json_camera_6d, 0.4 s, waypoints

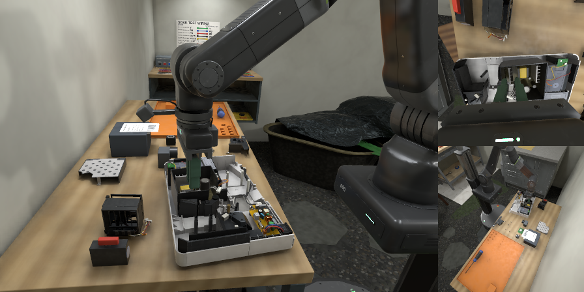R -53 68 543, -5 91 41, -28 -41 87, 16. Camera 379, 5 -91 -41
{"arm": {"position": [-0.053, 0.068, 0.543], "rotation": [-0.957, 0.074, -0.280, -0.285, -0.408, 0.867], "gripper": 0.016}}

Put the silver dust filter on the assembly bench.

{"arm": {"position": [-0.056, 0.091, 0.554], "rotation": [-0.957, 0.074, -0.280, -0.285, -0.408, 0.867], "gripper": 0.016}}
